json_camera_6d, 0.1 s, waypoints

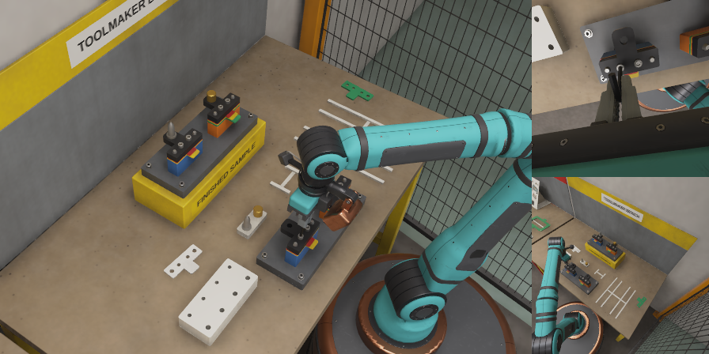R 86 94 1420, -10 63 77, 56 -61 57, 6. Camera 1292, 7 -65 -76
{"arm": {"position": [0.086, 0.094, 1.420], "rotation": [-0.826, -0.483, 0.292, 0.556, -0.607, 0.568], "gripper": 0.006}}

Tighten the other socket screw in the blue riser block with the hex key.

{"arm": {"position": [0.085, 0.093, 1.420], "rotation": [-0.821, -0.487, 0.297, 0.563, -0.603, 0.565], "gripper": 0.000}}
